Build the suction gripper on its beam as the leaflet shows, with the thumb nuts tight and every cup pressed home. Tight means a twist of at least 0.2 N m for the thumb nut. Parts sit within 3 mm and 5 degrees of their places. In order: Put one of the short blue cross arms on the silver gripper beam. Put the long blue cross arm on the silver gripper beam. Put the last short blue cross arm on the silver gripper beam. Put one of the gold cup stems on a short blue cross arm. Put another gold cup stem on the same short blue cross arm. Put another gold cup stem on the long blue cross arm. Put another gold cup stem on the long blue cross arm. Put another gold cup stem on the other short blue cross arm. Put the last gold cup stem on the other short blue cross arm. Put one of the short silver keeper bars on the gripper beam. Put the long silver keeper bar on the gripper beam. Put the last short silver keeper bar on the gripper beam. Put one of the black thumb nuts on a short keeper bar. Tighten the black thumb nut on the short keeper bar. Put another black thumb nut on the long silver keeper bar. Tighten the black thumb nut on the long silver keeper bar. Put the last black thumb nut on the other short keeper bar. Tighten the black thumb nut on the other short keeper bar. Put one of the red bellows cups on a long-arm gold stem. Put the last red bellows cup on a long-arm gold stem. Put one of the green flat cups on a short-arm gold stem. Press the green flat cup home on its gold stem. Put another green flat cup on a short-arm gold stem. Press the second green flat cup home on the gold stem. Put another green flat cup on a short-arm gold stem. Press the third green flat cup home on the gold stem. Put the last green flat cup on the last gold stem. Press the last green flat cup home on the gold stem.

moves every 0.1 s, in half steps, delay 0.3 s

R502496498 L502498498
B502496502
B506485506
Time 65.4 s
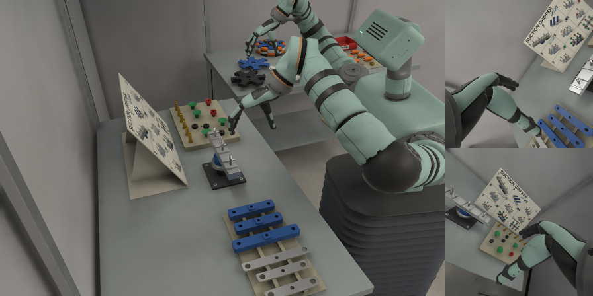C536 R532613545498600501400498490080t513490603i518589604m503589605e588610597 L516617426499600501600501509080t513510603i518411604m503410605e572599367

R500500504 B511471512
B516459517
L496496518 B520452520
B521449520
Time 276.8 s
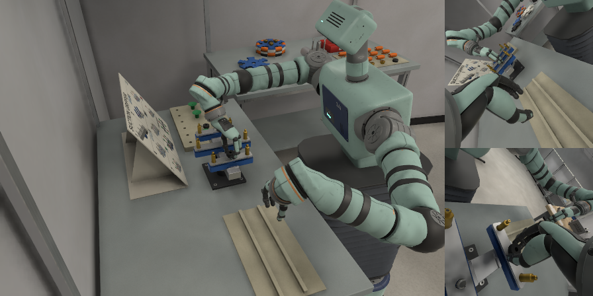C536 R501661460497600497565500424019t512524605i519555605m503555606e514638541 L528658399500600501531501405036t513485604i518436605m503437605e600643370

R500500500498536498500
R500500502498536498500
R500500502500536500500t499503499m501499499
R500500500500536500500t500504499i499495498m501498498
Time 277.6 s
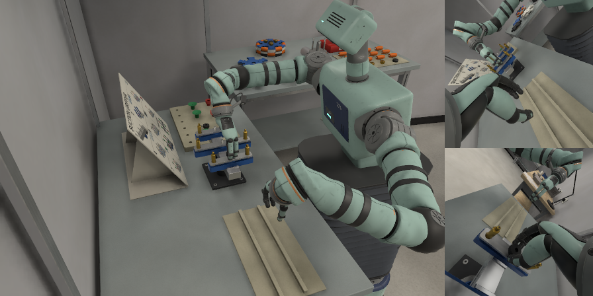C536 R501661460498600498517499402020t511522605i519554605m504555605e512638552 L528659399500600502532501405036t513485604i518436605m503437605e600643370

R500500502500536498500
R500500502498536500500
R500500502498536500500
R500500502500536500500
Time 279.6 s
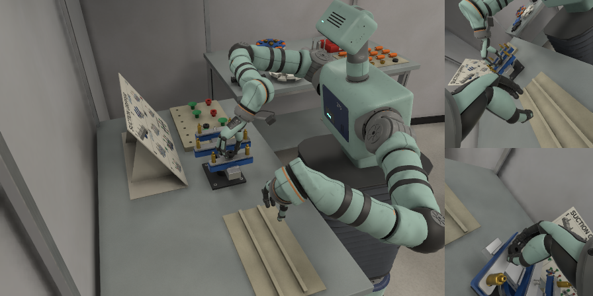C536 R501661463497600501409498459019t512523605i519555606m503554605e515616546 L528658399500600501531501405036t513485604i518436605m503437605e600643370

R500498504500536502500
R500498504500534502500
R500498504500534500500
R500498502500536500500
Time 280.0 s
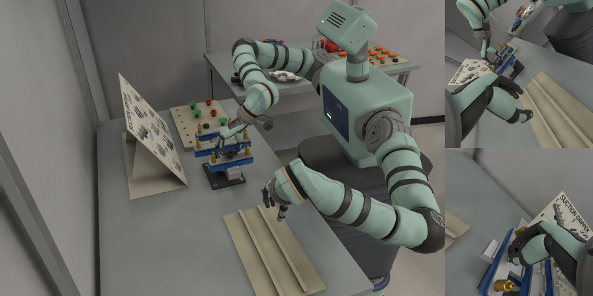C536 R502661464498600501401498485019t512523605i519555606m503554605e518610540 L528659399500600501531501405036t513485604i518436605m503437605e600643370

R500498502500536500500
R502498504500534500500t500504498m500501500
R502500504500534500500
R502500504500534500500
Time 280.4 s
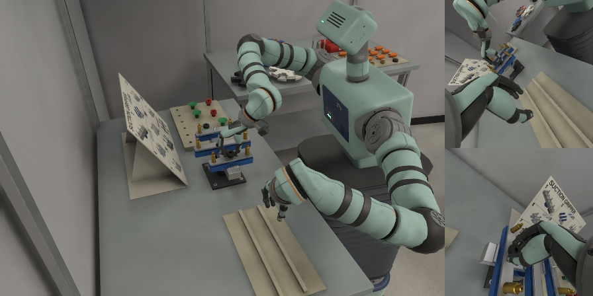C536 R503661464498600502401498513019t512523605i519555606m503554605e522605533 L528659399500600501531501405036t513485604i518436605m503437605e600643370

R502498504500528502500t501508497
R502498504500520502500t502511497m500499500
R502496504500510500500t502512497
hold
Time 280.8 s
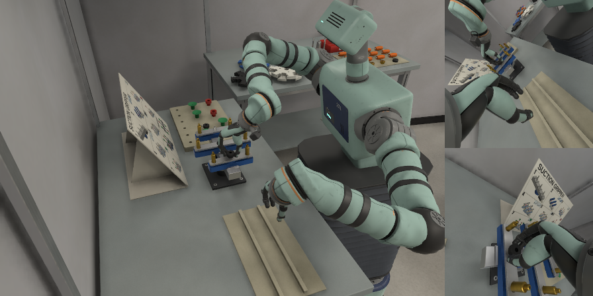C536 R503661464499600502407498538020t511522605i519554605m503555605e527601527 L528659399500600501531501405036t513485604i518436605m503437605e600643370

hold
Rt500502500i499496499
Rt500501500i500499500m500499500
R502498504t500500499i500501500m500501500
Rt500500499i500502500m500502500
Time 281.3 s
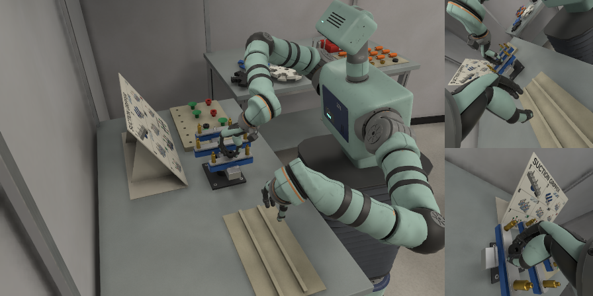C536 R503661464498600503410498544020t512522604i519555606m503555606e529600524 L528659399500600501531501405036t513485604i518436605m503437605e600643370

Rt500499500i500502500m500503500
Rt500498500i500503500m500503500
Rt500495500i500506500m500506500
hold
Ri499503500m500503500
Rt501499501
hold
